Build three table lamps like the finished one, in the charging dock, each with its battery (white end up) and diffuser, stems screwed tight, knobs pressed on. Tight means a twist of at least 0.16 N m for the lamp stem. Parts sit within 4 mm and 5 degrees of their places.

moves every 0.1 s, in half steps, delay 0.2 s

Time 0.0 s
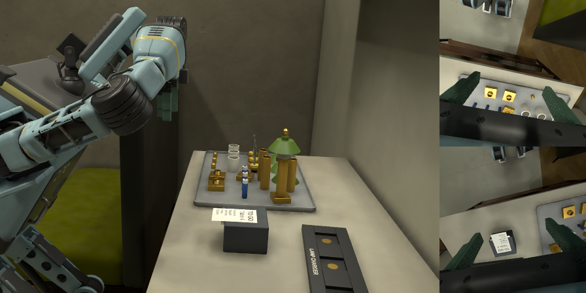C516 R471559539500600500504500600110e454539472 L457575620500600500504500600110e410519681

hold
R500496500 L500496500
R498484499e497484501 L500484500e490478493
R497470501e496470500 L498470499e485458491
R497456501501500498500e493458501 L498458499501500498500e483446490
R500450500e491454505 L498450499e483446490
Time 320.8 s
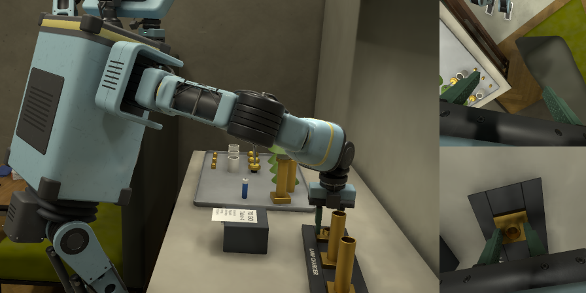C516 R577627511501600500599499489037e522543465 L440540666500600500436500577110e363475671

R500486500
R499472502
R499454502
R501440503
R499424502499500502500
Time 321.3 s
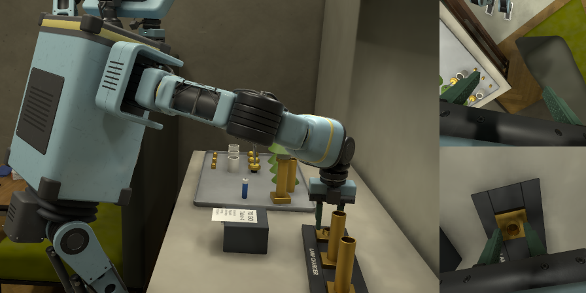C516 R576621511501600500599499489037e521542463 L440540666500600500436500577110e363476671

R494412504
R479412512501496503500
R462418520502490501503
R452440526500478500500
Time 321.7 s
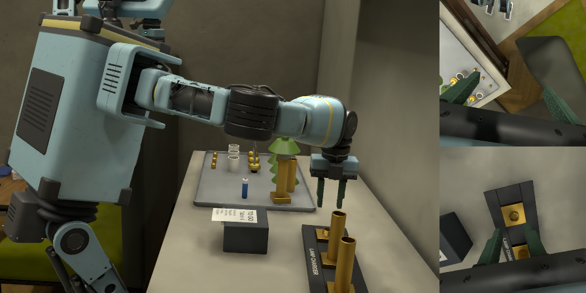C516 R574603512500600500600500490037e518539461 L440540666500600500436500577110e363475671

R445460532500468500500
R439478536499464502496
R437490535499464502500
R439496536499464502500
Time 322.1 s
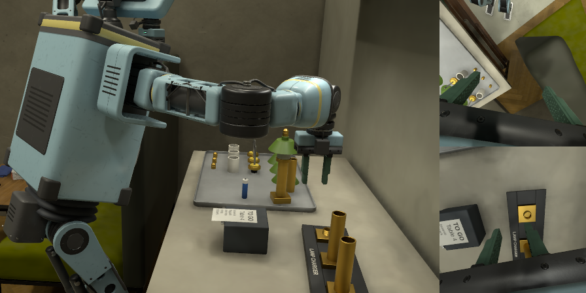C516 R563594519500600500599500511037e515537458 L440540666500600500436500577110e363475671

R439496536500462500500
R439494536502462501500
R442490535501464503500
R442490539499464502503
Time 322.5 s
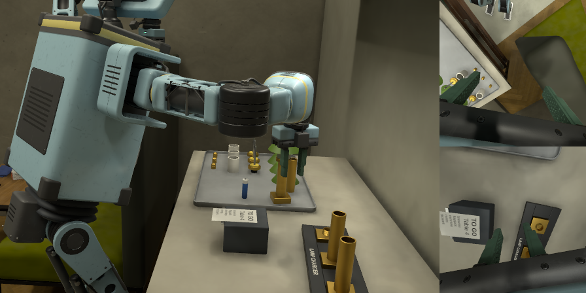C516 R550592526500600500592500538036e515536458 L440540666500600500436500577110e363475671

R443492542500464500500
R447494548500462500496
R452496551502462501500
R456498552501464503500
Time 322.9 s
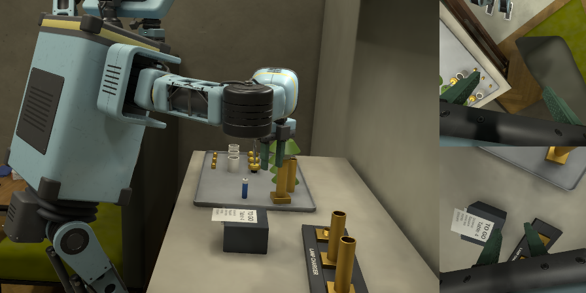C516 R537591535500600500578500562036e518538461 L440540666500600500436500577110e363475671

R460500552499464502500e538506542
R464500554500464500500
R469498558500464500500
R472500560500464500500
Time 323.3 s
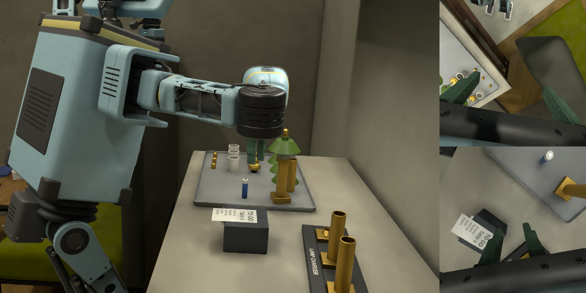C516 R529590547500600500559500581035e526539470 L440540666500600500436500577110e363475670

R478500562502464501503
R480498561502462501500
R480498561500462500500
R484502563500464500496
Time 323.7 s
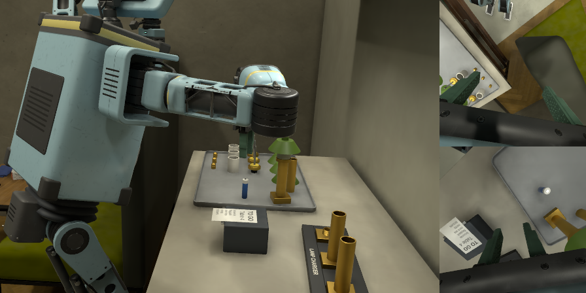C516 R523590560500600500534500594038e534542484 L440540666500600500436500577110e363475671

R490508564500466500500e524504571
R506520569500472500500
R521534569500482500500
R525552556502488501500
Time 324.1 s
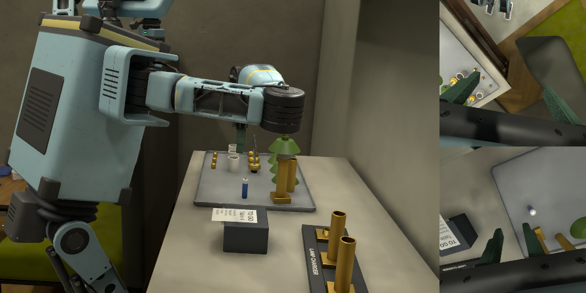C516 R521592574500600500510500600034e540544500 L440540666500600500436500577110e363475670

R523562537
R516560518500498500500
R510550507
R505540503
